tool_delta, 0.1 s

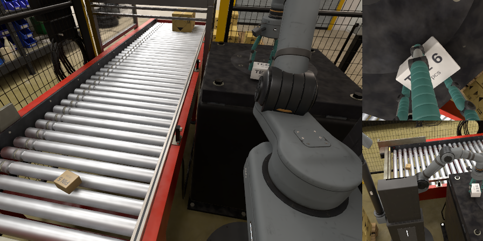R 352 339 780, 1 100 0, 94 -1 -35, 81. Base. Camera 622, 1 63 78, 100 -2 0

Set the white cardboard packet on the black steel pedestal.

R499500502500500500491
